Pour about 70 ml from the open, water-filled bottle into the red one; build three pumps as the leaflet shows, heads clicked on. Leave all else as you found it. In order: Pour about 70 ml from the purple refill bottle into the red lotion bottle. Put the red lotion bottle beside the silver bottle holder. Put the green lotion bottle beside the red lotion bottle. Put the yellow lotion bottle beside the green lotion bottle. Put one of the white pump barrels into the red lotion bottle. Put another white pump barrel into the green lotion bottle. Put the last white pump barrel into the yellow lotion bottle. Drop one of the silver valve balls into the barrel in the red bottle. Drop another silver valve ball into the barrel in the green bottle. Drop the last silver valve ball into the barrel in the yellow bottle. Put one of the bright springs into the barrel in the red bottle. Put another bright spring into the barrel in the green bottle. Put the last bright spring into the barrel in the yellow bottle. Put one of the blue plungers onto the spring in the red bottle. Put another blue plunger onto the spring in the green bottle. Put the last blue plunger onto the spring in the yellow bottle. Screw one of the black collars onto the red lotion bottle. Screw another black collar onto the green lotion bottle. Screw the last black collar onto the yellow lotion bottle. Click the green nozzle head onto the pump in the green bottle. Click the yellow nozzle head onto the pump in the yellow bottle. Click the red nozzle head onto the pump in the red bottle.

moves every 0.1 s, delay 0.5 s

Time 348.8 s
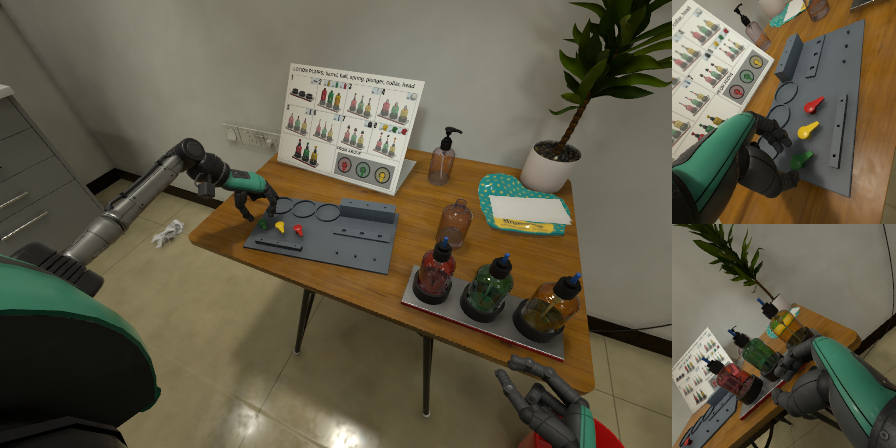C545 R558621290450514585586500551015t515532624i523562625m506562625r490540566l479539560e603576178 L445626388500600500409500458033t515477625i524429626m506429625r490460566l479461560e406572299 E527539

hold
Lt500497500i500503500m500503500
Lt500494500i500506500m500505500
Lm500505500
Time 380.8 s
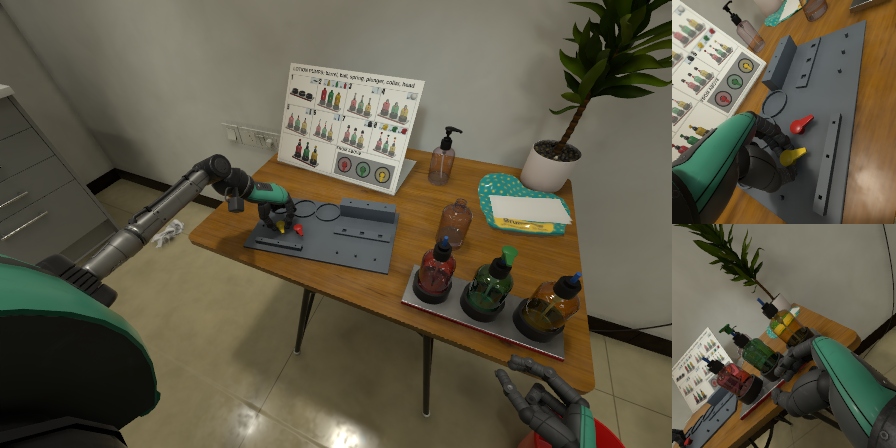C545 R558621290450514585586500551015t515532624i523562625m506562625r490540566l479539560e603576179 L457633384500600500410500455014t515469625i524440626m506440625r490460566l479461560e409577297 E527539

Lt501492498i499505498m500501498r500499498l500500498
L500496499r500500497l501500497
L501486498r500500497
L508476496500502499500r500500497l501499497
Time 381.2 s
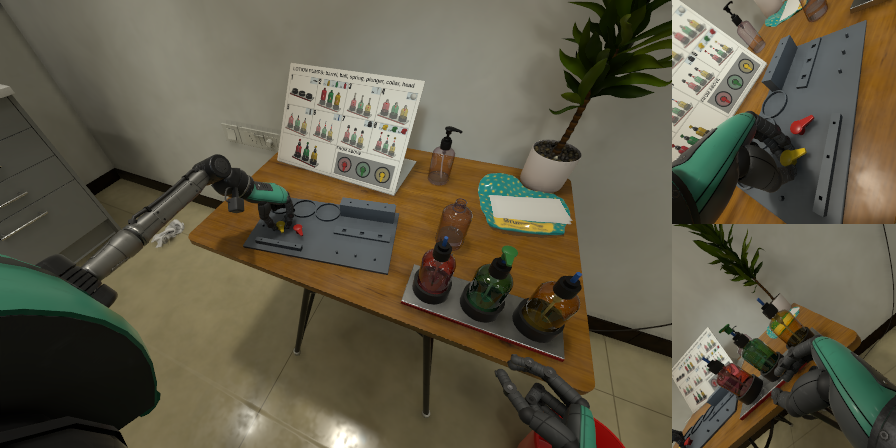C545 R558621290450514585586500551015t515532624i523562625m506562625r490540566l479539560e603576179 L457633384500600501410501455011t514469625i524441626m506446626r490460566l479461560e409577297 E527539

L517474491500504499500e494491502
L528476485499506499500i499505499r500500497
L536479480499508500500r500499498l500499498
L542480477499509500500
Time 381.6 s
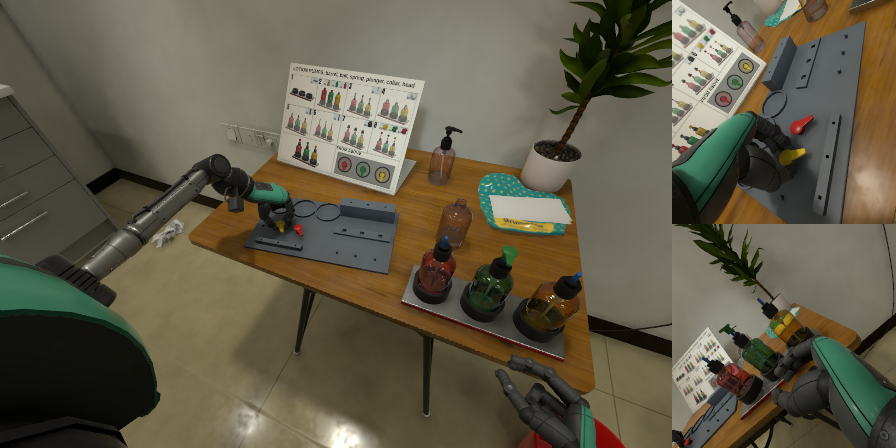C545 R558621290450514585586500551015t515532624i523562625m506562625r490540566l479539560e603576178 L457632384500600500410500455009t514468624i524442625m506446625r490460564l479461557e409577297 E527539

L545479476499510499500
L545478476499510499500
L545479475499509499500
L545479475499509499500
